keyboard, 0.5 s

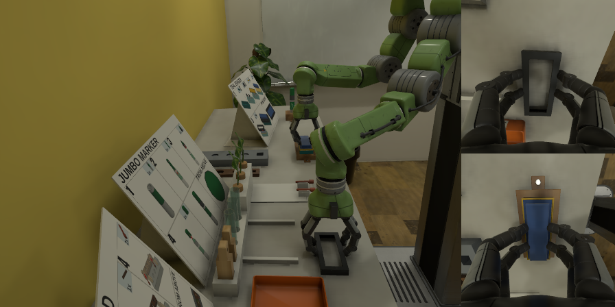R 252 471 1234, 0 100 2, 99 1 -11, 27, tips 18 -22 146, 18 22 146, -18 21 146, -18 -22 146. L 184 508 638, -1 100 0, 100 0 -10, 50, tips 18 36 146, 18 -30 146, -18 -31 146, -18 35 146. Base. Camera 526, -3 38 92, 100 8 0

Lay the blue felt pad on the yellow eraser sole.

R> r2 w1 z3 thumb 0 -26 11 index 0 37 18 middle 0 37 18 ring 0 -35 16 L> d2 r39 w10 e12 x15
